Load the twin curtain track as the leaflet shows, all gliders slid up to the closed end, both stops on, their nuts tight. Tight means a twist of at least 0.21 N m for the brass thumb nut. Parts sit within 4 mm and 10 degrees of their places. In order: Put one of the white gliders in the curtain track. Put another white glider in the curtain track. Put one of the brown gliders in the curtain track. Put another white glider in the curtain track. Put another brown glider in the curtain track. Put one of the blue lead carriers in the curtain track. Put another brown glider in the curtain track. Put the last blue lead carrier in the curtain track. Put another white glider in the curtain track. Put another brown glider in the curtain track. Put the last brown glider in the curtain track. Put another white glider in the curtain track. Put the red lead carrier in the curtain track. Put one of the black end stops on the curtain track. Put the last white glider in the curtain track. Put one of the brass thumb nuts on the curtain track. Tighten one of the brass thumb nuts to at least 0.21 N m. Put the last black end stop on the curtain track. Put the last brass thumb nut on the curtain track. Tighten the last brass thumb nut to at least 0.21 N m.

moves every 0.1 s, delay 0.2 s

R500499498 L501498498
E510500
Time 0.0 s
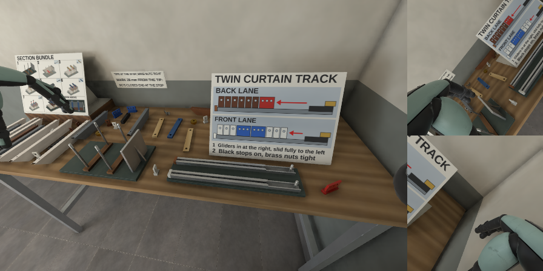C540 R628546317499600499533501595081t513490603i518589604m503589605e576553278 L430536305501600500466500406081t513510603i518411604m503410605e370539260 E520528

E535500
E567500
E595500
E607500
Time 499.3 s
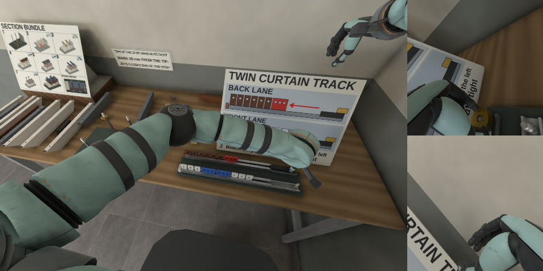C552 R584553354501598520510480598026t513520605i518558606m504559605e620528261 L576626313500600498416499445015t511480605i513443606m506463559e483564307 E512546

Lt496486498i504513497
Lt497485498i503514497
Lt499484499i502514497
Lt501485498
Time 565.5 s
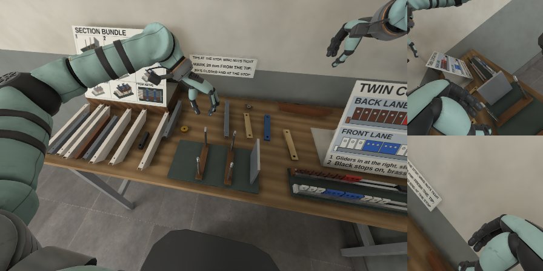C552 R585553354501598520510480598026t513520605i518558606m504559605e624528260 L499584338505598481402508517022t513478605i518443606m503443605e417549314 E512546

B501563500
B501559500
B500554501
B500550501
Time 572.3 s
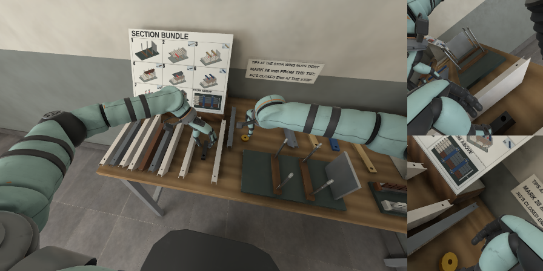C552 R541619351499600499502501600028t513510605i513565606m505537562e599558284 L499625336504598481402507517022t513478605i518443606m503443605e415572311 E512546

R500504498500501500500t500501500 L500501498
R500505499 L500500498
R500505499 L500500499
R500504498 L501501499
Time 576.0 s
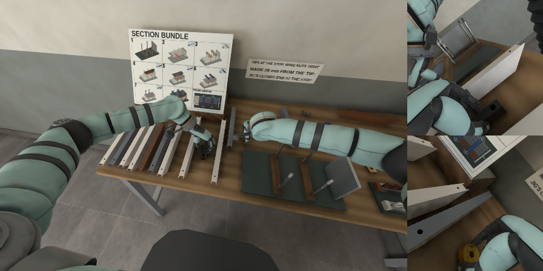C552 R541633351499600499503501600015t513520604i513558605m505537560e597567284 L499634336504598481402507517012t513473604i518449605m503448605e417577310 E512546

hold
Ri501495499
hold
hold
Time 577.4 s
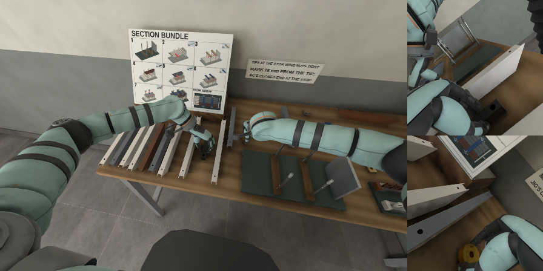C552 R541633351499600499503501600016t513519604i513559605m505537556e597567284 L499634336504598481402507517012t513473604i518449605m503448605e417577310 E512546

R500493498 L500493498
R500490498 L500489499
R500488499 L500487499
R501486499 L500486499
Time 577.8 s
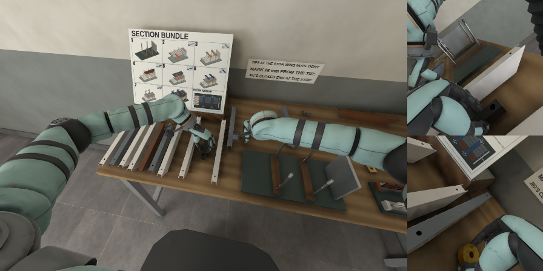C552 R541631351499600499503501600016t513519604i513558606m505537555e597566284 L499632336504598481402507517012t513473604i518449605m503448605e416576310 E512546

R501486498t500508499i500492498m500500499 L500484499
R500484498t501510499i501491498 L500482499
R500481499500500499500t501511498i501490497m500501498 L500480499
R500480499t501512497i502489497e501486502 L500479499
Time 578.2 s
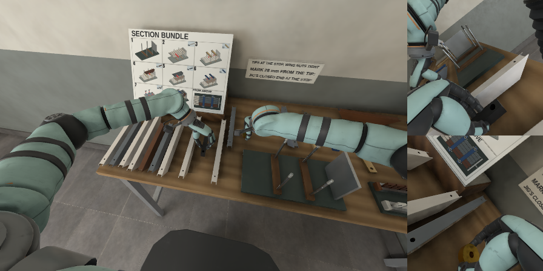C552 R541626351499600499503501600016t513519605i513558605m505537555e598563284 L499625336504598481402507517012t513473604i518449605m503448605e415573311 E512546

R501479499t501513497i502487497 L499479499500499500500
R502477500t501514497 L498480499500493500500
R503476499 L497481499500487500500
R506473500i501487496 L496481499500484500500
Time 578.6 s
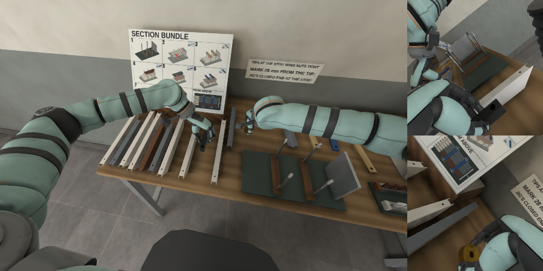C552 R541617351500600499503501600015t513520604i514558605m505538553e599557284 L498617336504598481401507512012t513473604i518449605m503448605e412568311 E512546

R509470500i501486496 L496481499500484500500
R510470500 L496481500500484500500e487482496
R510470501 L497480500500484499500
R510469501 L496481499500484499500
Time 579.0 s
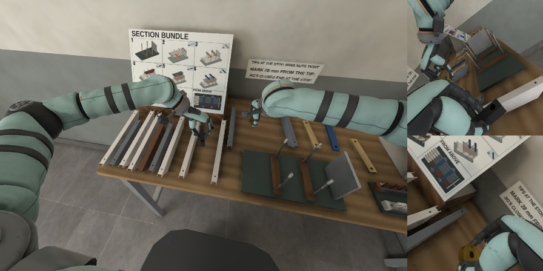C552 R545605352500600499503501600015t513520605i513558605m505538553e603550283 L497609337509598483401507488012t513473604i518449605m503448605e406561310 E512546

R510469501 L496482499500484500500
R510469501 L496483500500484500500
R511470501 L495485501500484500500
R514473500501500500500 L495486501500485500500
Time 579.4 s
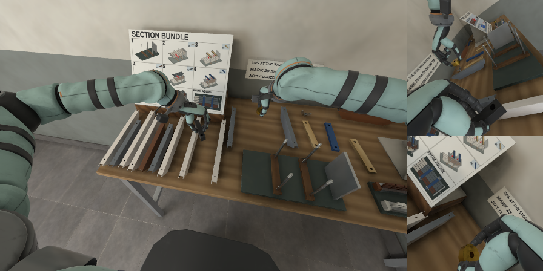C552 R549593353500600499503501600015t513520605i513558605m505538553e605543281 L495602338513598486407507464012t513473604i518449605m503448605e401553307 E512546

R518474501502500500500 L495487501500485500500
R521477501502500500500 L495488502500484500500
R524479501503501500500 L495488502500484500500
R524479501504501500500 L495487502500484500500
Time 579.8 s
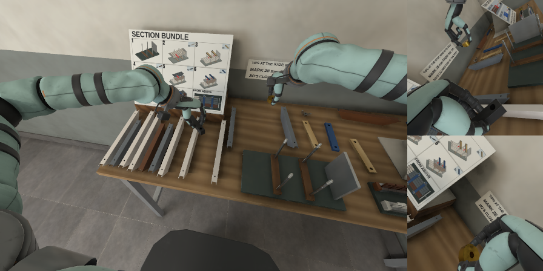C552 R555583354499600501503499600015t513520605i513558605m505538553e608539278 L493598339516598489417507445012t513473604i518449605m503448605e398549306 E512546

R523479500504501500500 L494488501500484500500t502490497i499506498m500504498
R523479500503501499500 L494488501500484500500
R523479501503500499500 L495488502500484500500
R524479501503500500500 L494488502500484500500
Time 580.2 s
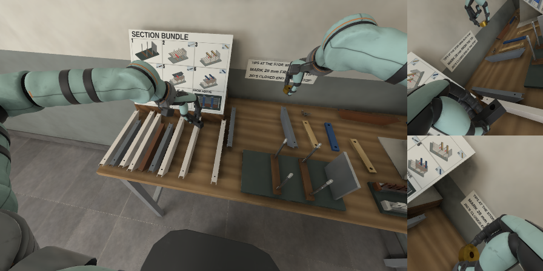C552 R565575354499600506504494600015t513520605i513558605m505538553e613536272 L491593340518598493433507427012t513473604i518449605m503448605e396545304 E512546

R525479501503501500500 L494487502500484501500
R524479500504501499500 L495487502500484501500
R524479500504501499500 L495488502500484500500
R524479501503501500500 L495488502500484500500
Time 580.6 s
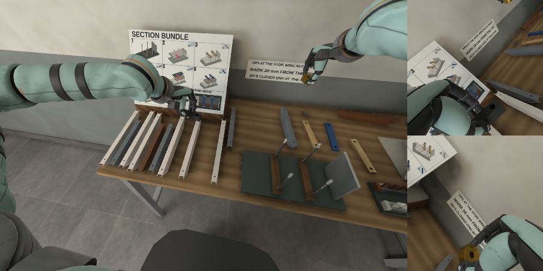C552 R576566355500599511505489599015t513520605i513558605m505538553e617534267 L489588342519598497453507412012t514473604i517449605m503449605e396542304 E512546

R522480501503501500500 L495488502500484500500
R518484500503500500500 L496490501500487500500
R513489500502500500500 L496493500500491500500
R506493500 L498495500
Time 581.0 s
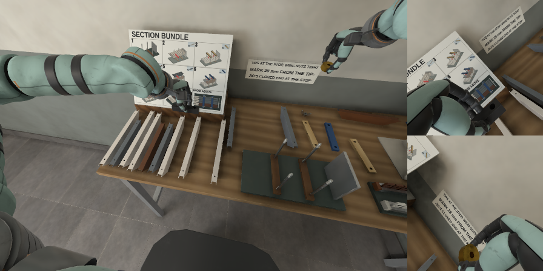C552 R586558356500599516506484599015t513520605i513558605m505538553e620532263 L486583344520598502475507403011t514473604i517449605m503449605e398538305 E512546

R501496499
hold
hold
Lt500490497m501503499
hold
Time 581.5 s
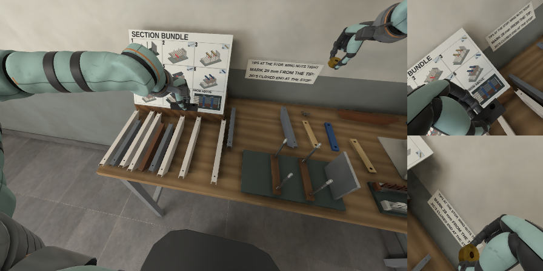C552 R589556357500599517506483598015t513520605i513558605m505538553e621531261 L486582344520598503480507402011t514473604i517449605m503449605e399537305 E512546

R499498498
hold
hold
L499499499500499500500
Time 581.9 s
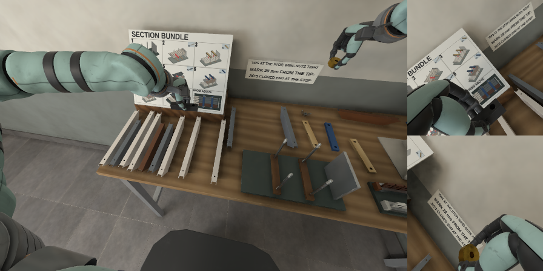C552 R589556357500599517506483598015t513520605i513558605m505538553e621531261 L486582344520598503480507402012t513473604i517449605m504448605e399537305 E512546

B500497500
B499491500
L502498498 B498483500
B498476500
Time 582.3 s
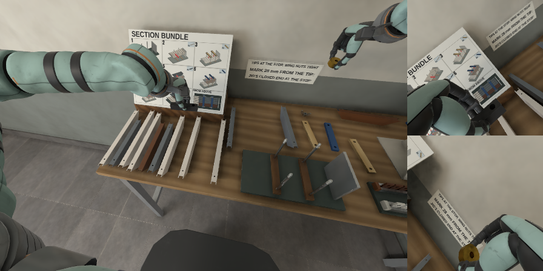C552 R589556357501599516506484598015t513520605i513558605m505538553e621531261 L486582344520598503481507402012t513473604i517449605m504448605e399537305 E512546

B497470500
B496464500
B496458500
B495452500
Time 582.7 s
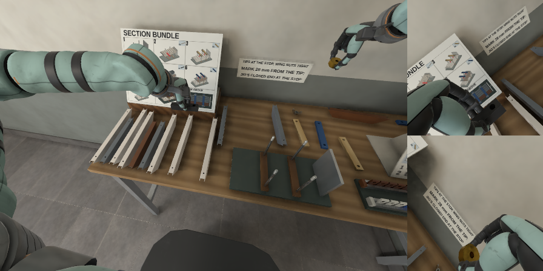C552 R589556356500599516506484598015t513520605i513558605m505538553e619531262 L486582344520598503481507402012t513473604i517449605m504448605e398537306 E512546

B495447499
B495443499
B494439500
B493436500
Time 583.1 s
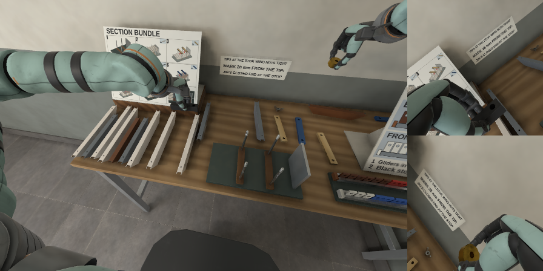C552 R589556356501599517506483598015t513520605i513558605m505538553e621531261 L486582344520598503481507402012t513473604i517449605m504448605e400537306 E512546

B493433500
B493431500
B493430499
B493429499
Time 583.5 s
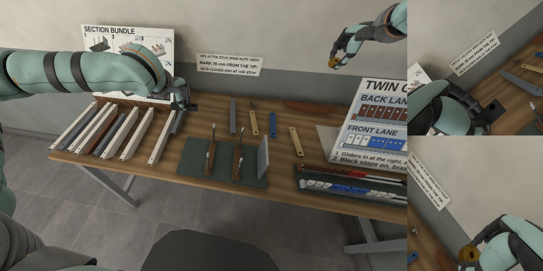C552 R589556356500599517506483598015t513520605i513558605m505538553e617531262 L486582344520598503481507402012t513473604i517449605m504448605e395537307 E512546

B493429500
B493429500
B493430500
B494433500
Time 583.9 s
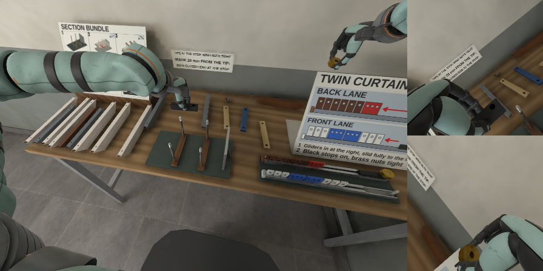C552 R589556357500599517506484598015t513520605i513558605m505538553e617531263 L486582344519598503481507402012t513473604i517449605m504448605e395537307 E512546

B494436499
B494439499
B494442500
B495447500
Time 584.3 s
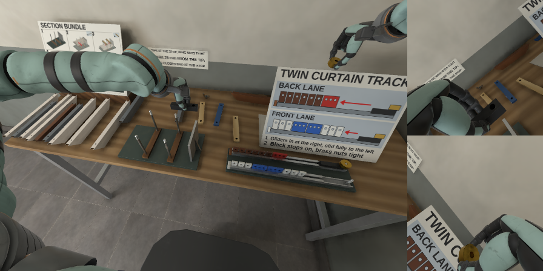C552 R589556357500599517506483598015t513520605i513558605m505538553e617531263 L486582344519598503481507402012t513473604i517449605m504448605e395537307 E512546

B495452500
B495458500
B496463500
B497469500
